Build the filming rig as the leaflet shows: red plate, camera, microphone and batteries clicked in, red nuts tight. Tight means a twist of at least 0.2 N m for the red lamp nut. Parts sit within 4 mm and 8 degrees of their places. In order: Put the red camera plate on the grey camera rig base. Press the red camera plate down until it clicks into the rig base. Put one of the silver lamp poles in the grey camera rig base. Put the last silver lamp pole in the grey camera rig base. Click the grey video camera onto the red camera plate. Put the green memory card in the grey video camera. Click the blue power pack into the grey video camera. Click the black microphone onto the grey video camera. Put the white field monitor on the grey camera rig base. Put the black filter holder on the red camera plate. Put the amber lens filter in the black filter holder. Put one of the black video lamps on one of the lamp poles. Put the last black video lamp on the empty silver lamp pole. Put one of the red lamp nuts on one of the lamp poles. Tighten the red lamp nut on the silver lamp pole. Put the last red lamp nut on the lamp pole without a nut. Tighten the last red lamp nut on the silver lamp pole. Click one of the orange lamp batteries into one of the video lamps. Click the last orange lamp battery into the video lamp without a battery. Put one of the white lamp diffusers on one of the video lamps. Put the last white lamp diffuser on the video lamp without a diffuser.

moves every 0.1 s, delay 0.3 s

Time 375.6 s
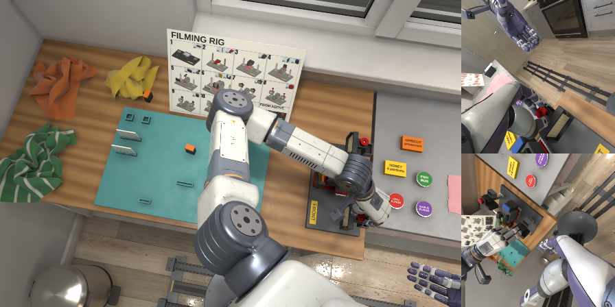C572 R616718249405496532504597524096t515488623i521606624m504606625r487607622l472604602e650683146 L592748287501600500417500555013t522468624i523436626m505443624r490459557l478459552e499693337

L499500499500504500500t492461479m498514492r500499499
L500500499500504500500
L500500500500504500500t491462479
L500500500500503500500t491463480i500526489m502515492
L500500500500503500500
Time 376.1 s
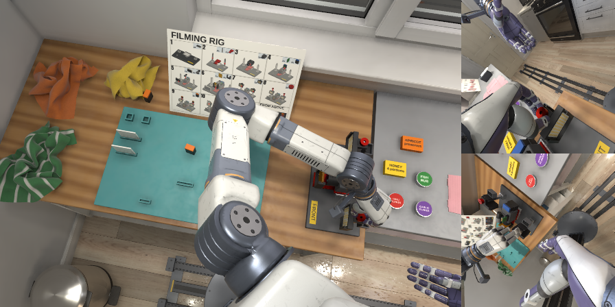C572 R616719249405496532504597524096t515488623i521606624m504606625r487607622l472604602e650683146 L592748287500600500420500560013t522468624i520436626m504443624r490458556l478458551e501692338

L500500499500503500500
L499500498500504501500t491461479i491518492m498516492
L499500499500499500500i490515494
L500500500
Lt497462480i494518492m497520490
